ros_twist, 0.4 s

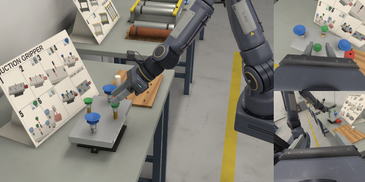R 394 -135 320, -13 95 -27, 98 8 -20, 110. L 464 503 170, 59 45 -66, 60 -80 0, 44. Camera -351 1575 951, 49 -72 -49, -82 -57 1

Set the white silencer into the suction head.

right_twist: {linear: {x: -0.001, y: -0.001, z: 0.000}, angular: {x: 0.00, y: 0.00, z: 0.00}}
right_gripper: {position: 0.110}
left_twist: {linear: {x: 0.057, y: -0.080, z: 0.047}, angular: {x: -0.06, y: 0.15, z: -0.18}}
left_gripper: {position: 0.044}
